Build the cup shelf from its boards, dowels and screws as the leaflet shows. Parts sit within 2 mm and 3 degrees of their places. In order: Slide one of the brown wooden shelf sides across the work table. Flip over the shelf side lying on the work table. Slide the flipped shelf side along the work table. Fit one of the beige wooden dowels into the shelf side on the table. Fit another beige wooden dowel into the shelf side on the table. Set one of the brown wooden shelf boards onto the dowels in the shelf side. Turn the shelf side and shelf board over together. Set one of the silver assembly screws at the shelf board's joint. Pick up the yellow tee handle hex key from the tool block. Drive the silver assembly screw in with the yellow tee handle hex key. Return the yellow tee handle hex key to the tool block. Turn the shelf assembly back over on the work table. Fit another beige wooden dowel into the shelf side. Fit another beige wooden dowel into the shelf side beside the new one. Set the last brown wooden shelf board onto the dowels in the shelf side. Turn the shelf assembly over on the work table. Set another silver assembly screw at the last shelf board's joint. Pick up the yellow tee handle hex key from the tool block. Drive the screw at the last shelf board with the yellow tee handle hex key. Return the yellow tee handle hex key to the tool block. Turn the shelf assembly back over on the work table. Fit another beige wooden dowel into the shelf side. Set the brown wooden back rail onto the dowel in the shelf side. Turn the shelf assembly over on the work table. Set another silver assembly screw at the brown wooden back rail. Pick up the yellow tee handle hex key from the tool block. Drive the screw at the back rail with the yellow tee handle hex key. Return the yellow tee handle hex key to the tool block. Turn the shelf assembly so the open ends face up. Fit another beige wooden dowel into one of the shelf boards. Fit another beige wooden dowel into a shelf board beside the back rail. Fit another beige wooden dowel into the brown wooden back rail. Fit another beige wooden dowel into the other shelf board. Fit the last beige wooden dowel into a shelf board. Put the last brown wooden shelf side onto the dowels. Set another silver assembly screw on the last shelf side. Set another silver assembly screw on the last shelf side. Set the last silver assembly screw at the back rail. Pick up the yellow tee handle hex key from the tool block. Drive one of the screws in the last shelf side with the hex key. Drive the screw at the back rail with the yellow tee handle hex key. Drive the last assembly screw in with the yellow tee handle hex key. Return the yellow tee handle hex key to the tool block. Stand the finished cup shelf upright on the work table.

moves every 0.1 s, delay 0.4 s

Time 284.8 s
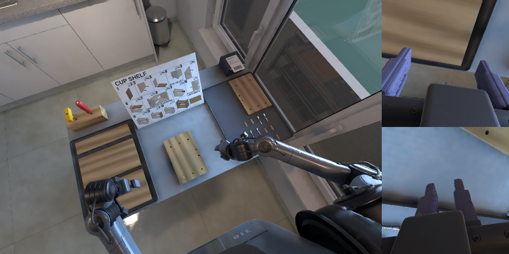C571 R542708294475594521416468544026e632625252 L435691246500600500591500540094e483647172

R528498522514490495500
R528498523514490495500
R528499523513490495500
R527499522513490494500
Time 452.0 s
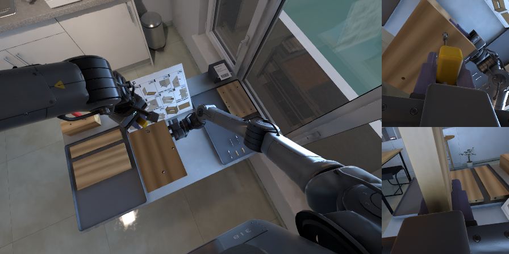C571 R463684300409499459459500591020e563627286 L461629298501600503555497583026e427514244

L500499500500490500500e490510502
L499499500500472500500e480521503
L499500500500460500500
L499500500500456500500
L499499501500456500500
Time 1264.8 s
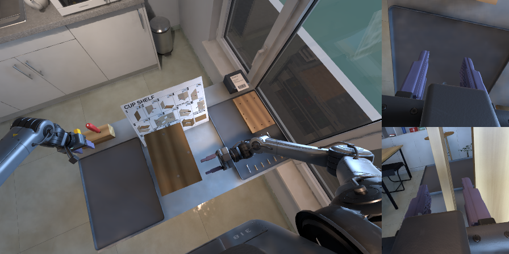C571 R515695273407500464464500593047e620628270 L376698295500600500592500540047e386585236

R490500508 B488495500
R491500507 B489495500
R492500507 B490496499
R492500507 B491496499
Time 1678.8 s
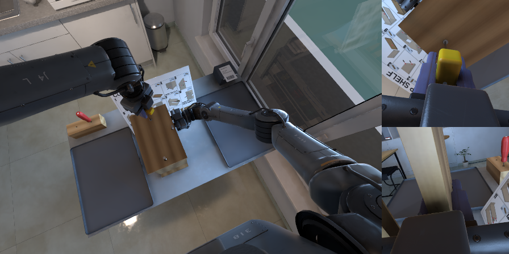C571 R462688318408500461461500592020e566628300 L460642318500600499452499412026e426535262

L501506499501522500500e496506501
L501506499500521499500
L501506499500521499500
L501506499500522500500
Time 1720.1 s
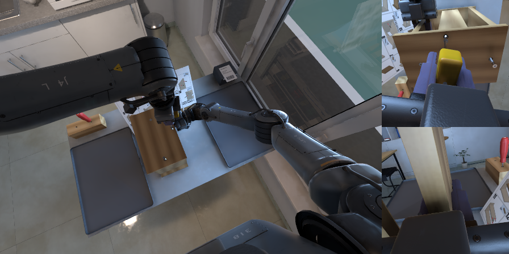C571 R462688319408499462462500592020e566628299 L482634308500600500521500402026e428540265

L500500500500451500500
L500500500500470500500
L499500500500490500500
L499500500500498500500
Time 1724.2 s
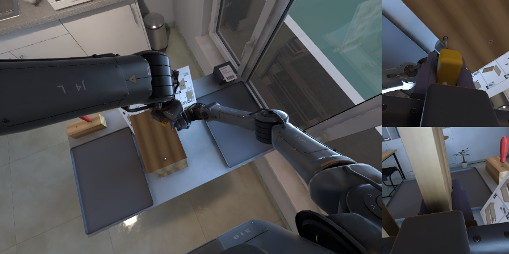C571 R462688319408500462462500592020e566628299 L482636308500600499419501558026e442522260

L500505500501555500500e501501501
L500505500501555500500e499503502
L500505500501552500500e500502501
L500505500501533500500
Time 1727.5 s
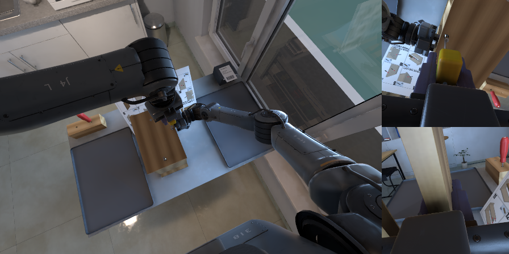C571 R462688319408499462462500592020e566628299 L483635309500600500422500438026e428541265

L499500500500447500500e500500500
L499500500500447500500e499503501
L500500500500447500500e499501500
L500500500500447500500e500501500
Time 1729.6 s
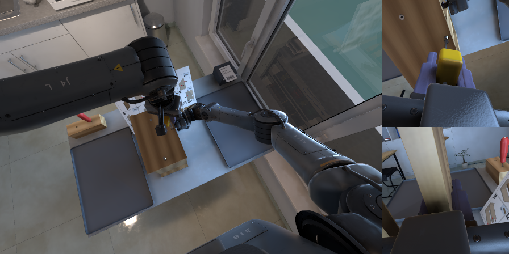C571 R461688318408499462462500592020e566628299 L482635309500600500599500485026e427542265

hold
hold
hold
hold
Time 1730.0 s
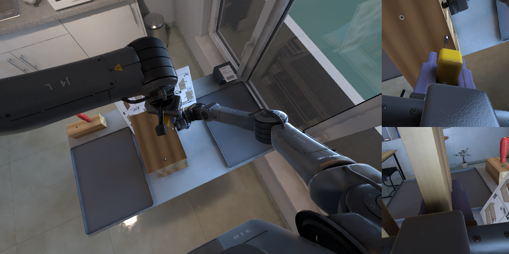C571 R462688318408499462462500592020e566628299 L482635309500600500599500485026e427542265

hold
hold
hold
hold
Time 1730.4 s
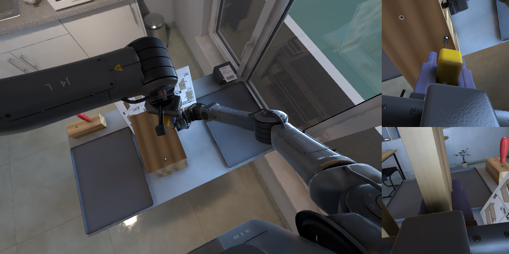C571 R462688319408499462462500592020e566628299 L482635309500600500599500485026e427542265

hold
hold
hold
hold
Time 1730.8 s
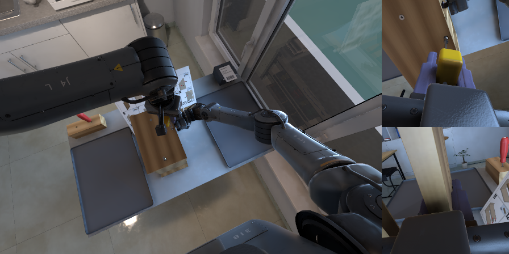C571 R462688318408499462462500592020e566628299 L482635309500600500599500485026e427542265

hold
hold
hold
hold
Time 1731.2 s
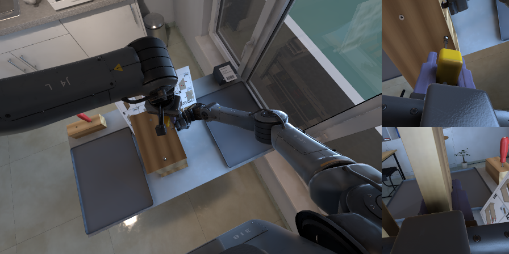C571 R462688319408499462462500592020e566628299 L482635309500600500599500485026e427542265

hold
hold
hold
hold
hold
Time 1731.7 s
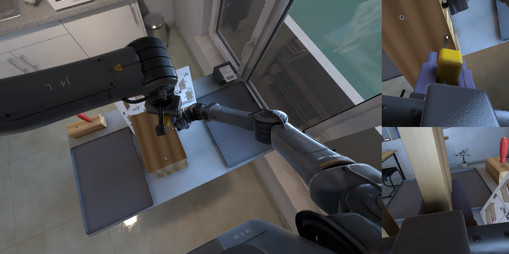C571 R462688318408499462462500592020e566628299 L482635309500600500599500485026e427542265

hold
hold
hold
hold
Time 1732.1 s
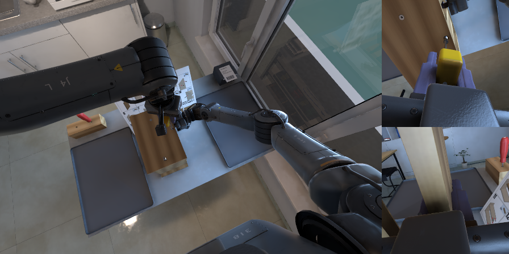C571 R462688318408499462462500592020e566628299 L482635309500600500599500485026e427542265

hold
L500500499500502500500
L501500498500503500500
L500501498
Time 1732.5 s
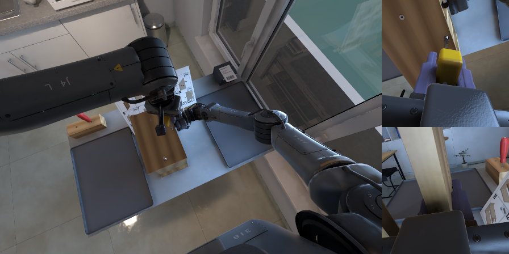C571 R462688318408499462462500592020e566628299 L482635309500600500599500485026e427542265

L500502499
L500502500
L500502500
L500503500
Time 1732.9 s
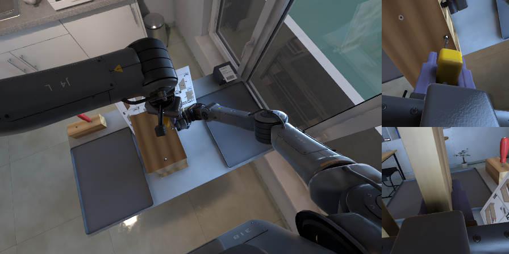C571 R462688318408499462462500592020e566628299 L482636308500600500598500482026e427542265

hold
L500502499
hold
hold
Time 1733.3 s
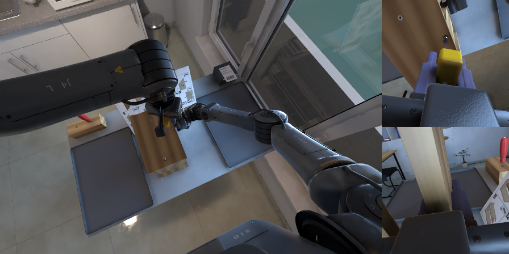C571 R462688318408499462462500592020e566628299 L482636308500600500598500482026e427543265

L500504499
L500506499499504500500
L500506499499521500500
L500506499500540500500e505493499
L500507499500549500500
L500507499500551500500e508489498
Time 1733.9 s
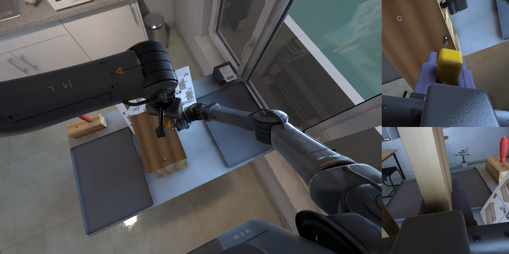C571 R462688318408500462462500592020e566628299 L482637308500600501598500482026e427543265

L500507499500552500500
L500507499501550500500
L500506498501538500500
L500506499501525501500
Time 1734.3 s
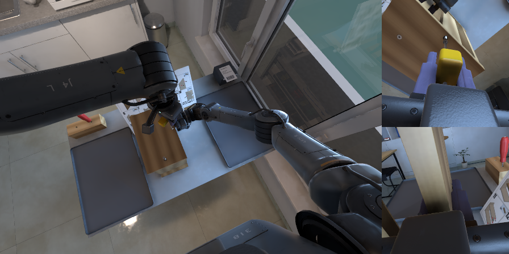C571 R462688318408500462462500592020e567628299 L482637308501600500579499438026e429540265

L500506499500520501500e507495501
L500506499500519500500
L500506499501519500500
L500506499501521501500
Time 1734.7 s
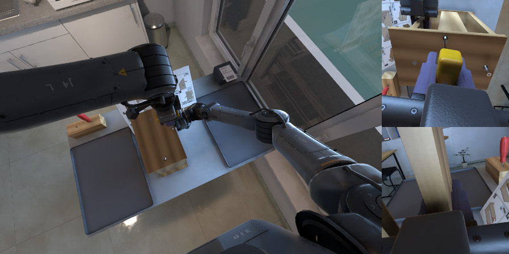C571 R462688318408500462462500592020e567628299 L482636308501600499523499403026e431535264

L500506499500533500500
L500506499500545500500e511490498
L500506499501551500500
L500506499501552500500
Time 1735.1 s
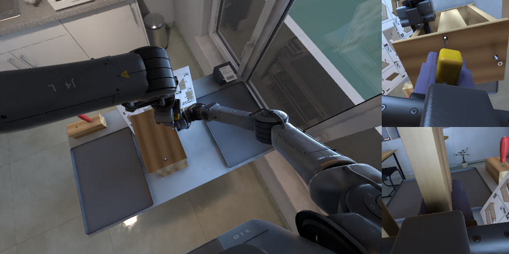C571 R462688318408500462462500592020e566628299 L483637308501600499497499400026e433533263

L500506499501552500500e514489497
L500506499501552500500
L500506499501552500500e510494499
L500506499501552500500e507498501
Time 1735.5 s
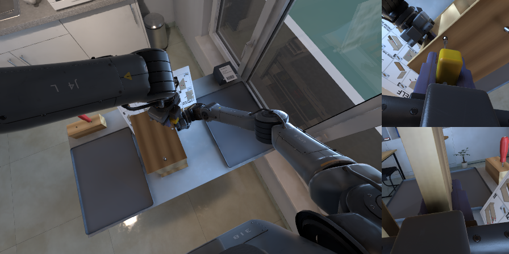C571 R462688318408500462462500592020e566628299 L483637308500600499442499419026e437528262

L500506499501552500500e502502502
L500506499501552500500e502503502
L500506499500552500500e502503502
L501506499500552500500e501503502
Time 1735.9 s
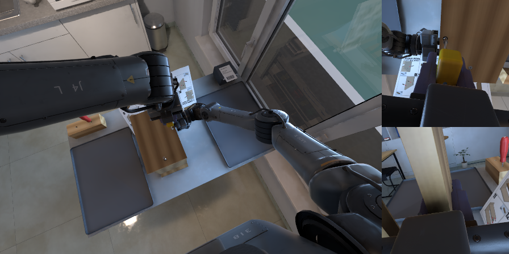C571 R462688318408500462462500592020e566628299 L482637308500600499402500481026e441523260

L501506499500552500500e500503502
L500506499500552500500e499504502
L500506499500552499500e498504502
L500507499500552499500e501502501
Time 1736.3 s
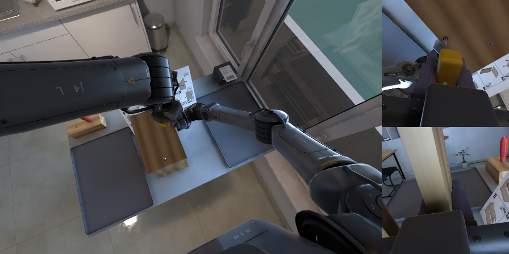C571 R462688318408500462462500592020e566628299 L482637308500600499416500554026e442523260

L500507499500552500500e501503502
L501506498500553500500e502502502
L500506498500552500500e501502502
L500506498500548500500
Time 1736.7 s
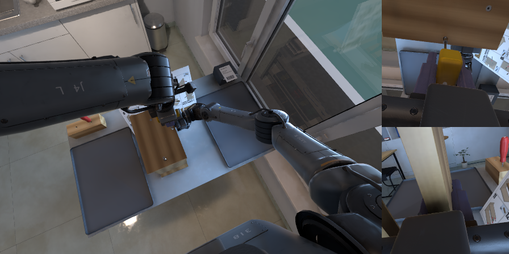C571 R462688318408500462462500592020e567628299 L482637308500600500477500597026e441523260

L500506498500531500500
L501506498499513500500
hold
hold
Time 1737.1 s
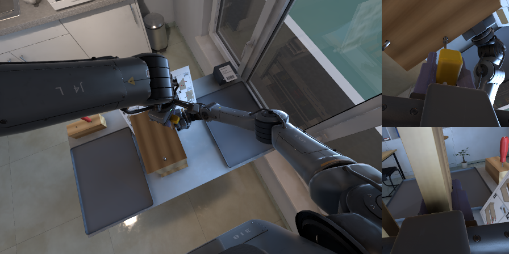C571 R462688318408500462462500592020e566628299 L482637308500600501550499587026e442523260

L500503498500501500500
L500500499500499500500
L501497499
L501494499499496500500
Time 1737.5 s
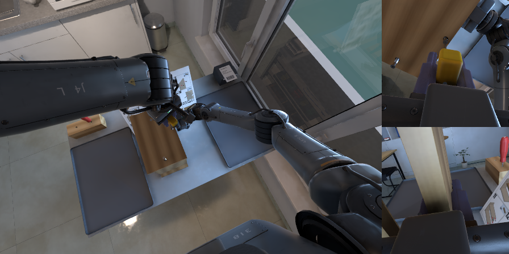C571 R462688318408500462462500592020e567628299 L482637308500600500571500571026e443522260

L501495499499477500500
L500498500499457500500
L500500501500449500500
L500500500500448500500
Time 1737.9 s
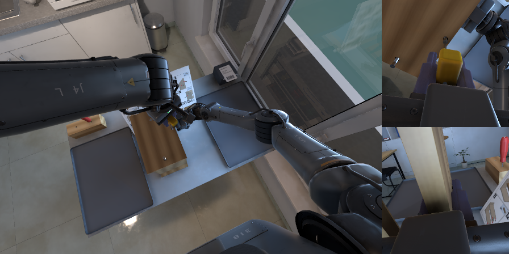C571 R462688318408500462462500592020e566628299 L482637308500600501570499572026e443521259

L500500499500448500500
L500500500500447500500
L500500500500447501500
L500500500500447501500
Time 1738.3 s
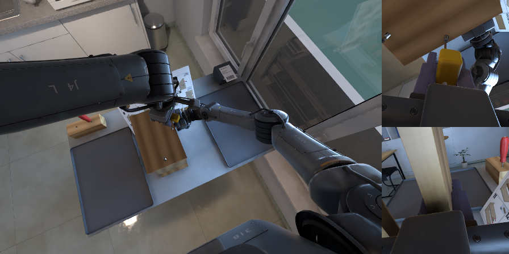C571 R462688319408500462462500592020e566628299 L483636308500600500522500597026e438525260

L501500500500448500500e493512503
L501500500500448500500
L500500501500447500500
L500501500500447500500
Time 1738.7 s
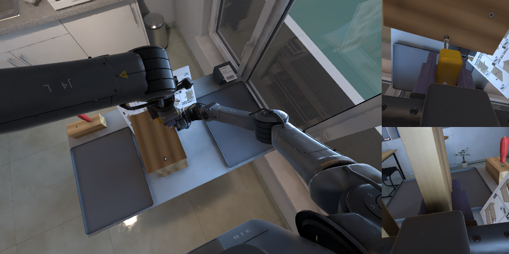C571 R462688319408499462462500592020e566628299 L483635308500600500444500583026e433531263

L500501500500447500500e495512503
L500500501500447500500
L500499501500448500500e500503501
L500500500499448500500e501501501
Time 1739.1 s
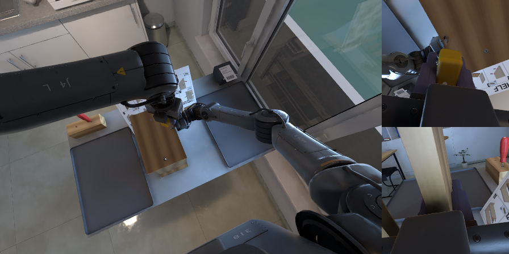C571 R462688319408499462462500592020e566628299 L483635308500600500401500516026e429537264

L500500500500447500500e502498500
L500501501500447500500e500501500
L500500500500447500500e501499500
L500500500500447500500e500501501
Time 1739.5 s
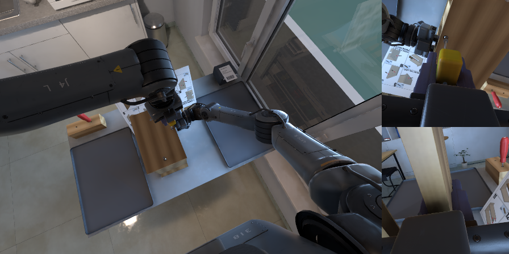C571 R462688319408499462462500592020e566628299 L483635308500600500420500439026e428541265

L500500500500447500500e500501501
L500500500499447500500e500501500
L500499500499448500500e501499500
L500499500500448500500e500500500
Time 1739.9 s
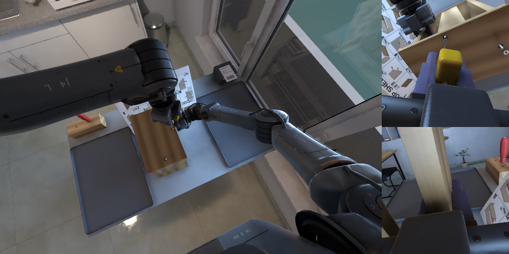C571 R462688318408499462462500592020e566628299 L482635308500600500490500401026e428541265

L499500501500447500500e499502500
L500501500500451500500e500500500
L500500500500469500500
hold
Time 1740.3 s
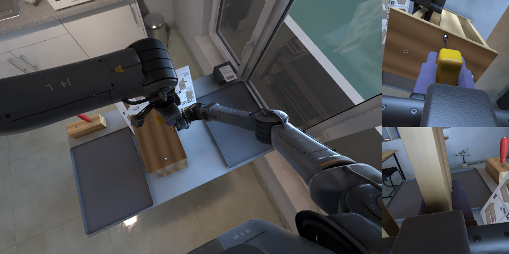C571 R462688319408499462462500592020e566628299 L483636308501600499565499424026e428542265

hold
L500499500500500500500
hold
hold
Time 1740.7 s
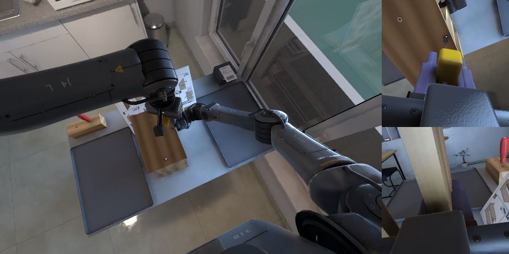C571 R462688318408499462462500592020e566628299 L482636308500600500598500481026e428542265

hold
L499500500500502500500
L499501500500503500500
L499502500500502500500
L500502500
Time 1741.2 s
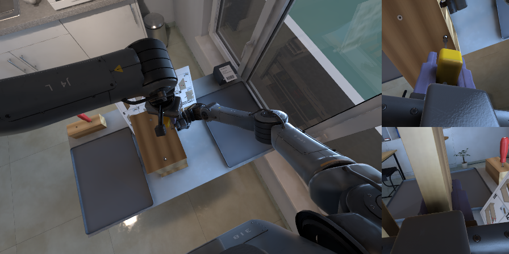C571 R462688319408499462462500592020e566628299 L482636308501600500598499482026e427542265

L500502500
L500503500
L500503500
L499504500
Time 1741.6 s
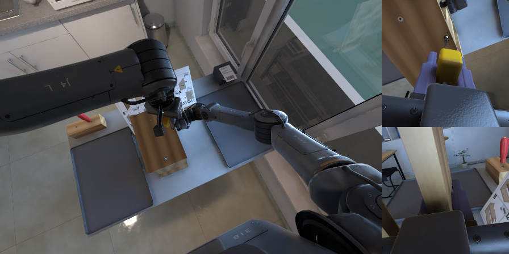C571 R462688318408499462462500592020e566628299 L482636308501600500598499480026e427542265

hold
hold
L499504499
L499506499500504501500
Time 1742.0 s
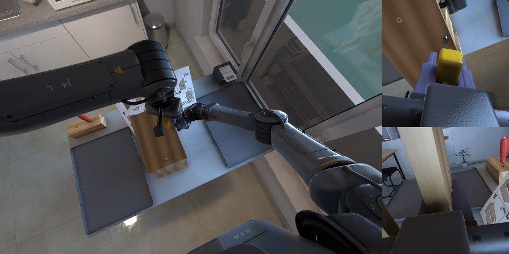C571 R462688319408499462462500592020e566628299 L482637308501600500598499480026e427543265

L499506499500523501500e506494500
L500507499500543501500
L500507499501552501500
L500507499501552500500e509488498
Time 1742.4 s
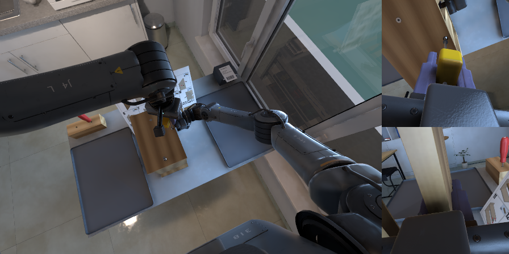C571 R462688318408499462462500592020e566628299 L482637308501600500598499479026e427543265

L500507499501541500500
L500506499501528501500
L500506499501521501500
L499506499501520500500
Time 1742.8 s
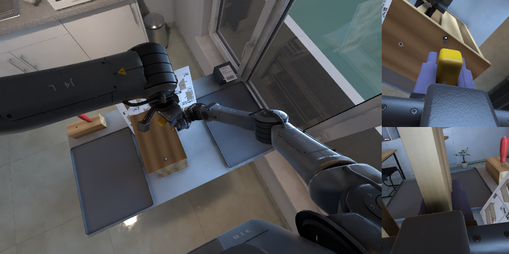C571 R462688318408499462462500592020e566628299 L482637309501600499568499427026e429539265

L499506499501520500500
L500506499501520501500
L500506499501520501500
L499506499500520501500e506495500
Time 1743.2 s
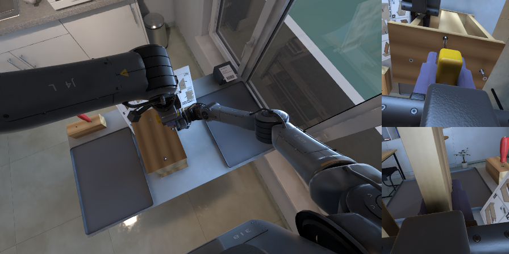C571 R462688319408499462462500592020e567628299 L482637308501600499535499406026e432535264

L499506499500520500500
L499506499501520501500
L499506499501520501500
L499506499501523501500
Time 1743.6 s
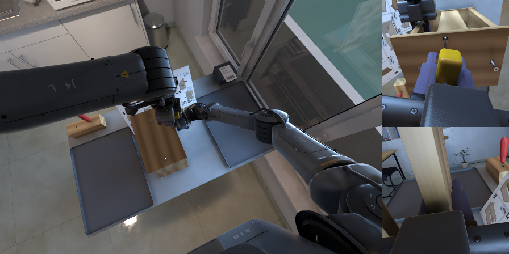C571 R462688318408499462462500592020e567628299 L482637308501600499508499400026e433533263

L499507499501535500500e510492499
L500507499501548501500
L500507499501555501500
L499507499501556500500
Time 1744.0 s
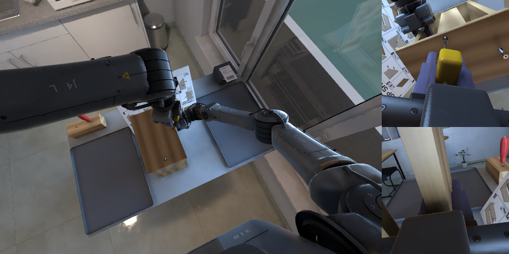C571 R462688319408500462462500592020e566628299 L482637308501600499481499402026e434531263

L499507499501556500500
L500507498501556501500e510495499
L500507498501556501500e504501501
L500507498501555500500e499504502
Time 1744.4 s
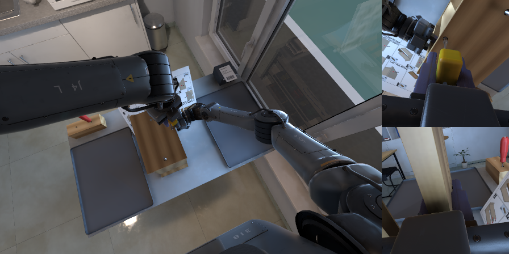C571 R462688318408500462462500592020e566628299 L483638308501600499422500437026e439526261

L499506499501555500500e500502502
L499506499500556500500e501502502
L500506499500556500500e503502502
L500506499500556500500e502502501
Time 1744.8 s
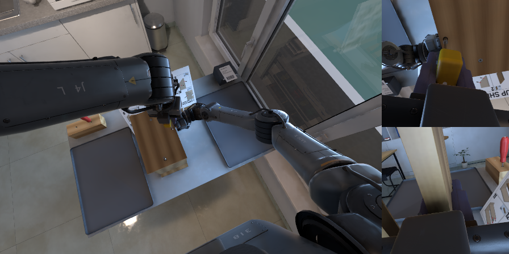C571 R462688318408500462462500592020e567628299 L483637308500600499401500513026e442523260

L500506499501556500500e500504502
L500506499500556500500e501502502
L500506499500556500500e502502502
L500506499500556500500e500504502
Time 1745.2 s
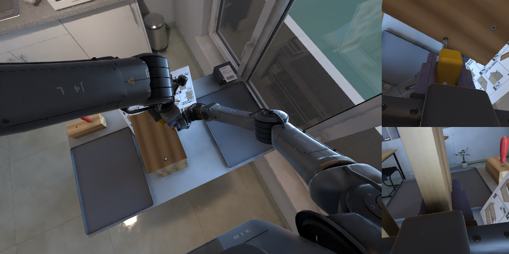C571 R462688318408500462462500592020e566628299 L482638308500600500442500581026e441523260

L500506499500556500500
L500506499500552500500
L500506499501533500500
L500506498500513500500
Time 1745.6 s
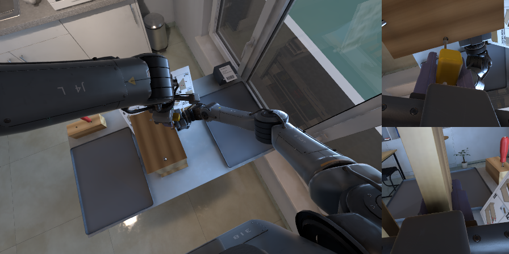C571 R462688318408500462462500592020e566628299 L482638308500600500519500598026e442523260

hold
hold
L500503498500501501500
L500500498500499501500
